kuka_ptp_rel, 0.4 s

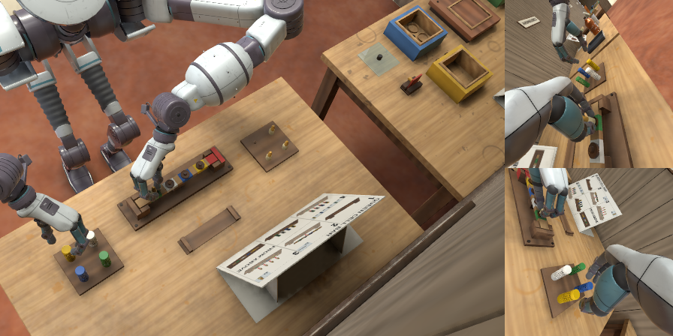R joints 131 77 -82 129 75 -62 10, 659 -293 133, 26 -18 -95, 74 66 7, 47, tips 21 24 153, 29 91 155, 6 92 154. L joints 145 45 -105 131 65 -45 28, 624 -17 81, 30 0 -95, -37 92 -12, 8, tips 21 -42 152, 30 -72 154, 6 -69 154. Torso joints 280. Base. Camera 1194 -291 1449, -31 36 -88, 57 81 14

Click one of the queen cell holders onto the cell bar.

R: PTP_REL {A1 0.11, A2 -0.02, A3 0.08, A4 0.02, A5 0.09, A6 -0.12, A7 0.01}
R: GRIP(47.2)
L: PTP_REL {A1 1.27, A2 -0.06, A3 -0.63, A4 -0.07, A5 0.85, A6 0.45, A7 -0.07}
L: GRIP(5.7)
L: SET_thumb({thumb_x -2.2, thumb_y 11.5, thumb_z 3.0})
L: SET_index({index_x 0.5, index_y -7.8, index_z 2.6})
L: SET_middle({middle_x -0.4, middle_y -3.1, middle_z 1.0})
SET_torso({t1 -0.9})
